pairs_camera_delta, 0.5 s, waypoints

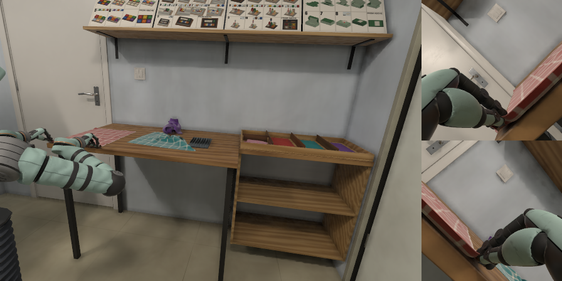R -590 24 1055, 7 47 88, 14 -88 46, 0, tips 12 39 105, 19 41 105, 2 39 105. L -844 -3 1088, 7 47 88, -14 88 -46, 0, tips 11 -37 105, 18 -40 105, 2 -39 106. Base. Camera 1158, 6 -96 -27

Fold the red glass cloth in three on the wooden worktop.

R: position x=+2 y=-32 z=+2 rotation rx=-8.2 ry=-0.8 rz=+0.9 thumb thumb_x=+3 thumb_y=+23 thumb_z=-11 index index_x=-4 index_y=-15 index_z=-7 middle middle_x=+2 middle_y=-6 middle_z=-4 | L: position x=+2 y=-32 z=+2 rotation rx=-8.1 ry=-0.7 rz=+0.9 thumb thumb_x=+5 thumb_y=-23 thumb_z=-10 index index_x=-3 index_y=+14 index_z=-7 middle middle_x=+3 middle_y=+9 middle_z=-5 | base forward=+0 left=+0 turn_left=+0.0
